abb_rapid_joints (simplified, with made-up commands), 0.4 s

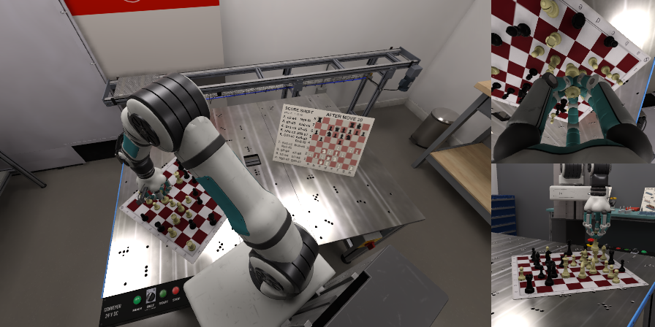R joints -18 38 103 -1 39 21, 565 168 141, 0 -1 -100, 100 -4 0, 11, tips 0 -12 146, 11 -3 147, 7 10 147, -9 12 146, -14 -5 146. Torso joints 762. Base. Camera 4 144 902, 50 -36 -78, -58 -81 0
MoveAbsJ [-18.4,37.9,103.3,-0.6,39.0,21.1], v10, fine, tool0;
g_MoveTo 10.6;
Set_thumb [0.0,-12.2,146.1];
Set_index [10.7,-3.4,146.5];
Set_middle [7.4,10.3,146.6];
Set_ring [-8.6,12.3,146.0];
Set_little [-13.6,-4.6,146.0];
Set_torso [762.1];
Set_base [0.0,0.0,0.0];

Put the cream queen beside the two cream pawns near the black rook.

MoveAbsJ [-20.8,46.2,101.2,-0.2,32.6,23.1], v200, fine, tool0;
g_MoveTo 0.0;
Set_thumb [0.0,-2.3,140.2];
Set_index [-4.3,0.5,137.5];
Set_middle [-2.0,-2.9,137.3];
Set_ring [-0.4,0.2,137.1];
Set_little [0.4,0.2,137.2];
